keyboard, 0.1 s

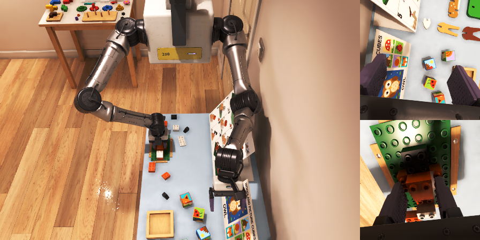R -133 1240 861, 0 100 0, 100 0 1, 44. L 141 978 417, 0 82 -57, -100 0 0, 94. Base. Camera 1285, -2 77 64, 100 2 0

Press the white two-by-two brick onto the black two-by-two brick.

-
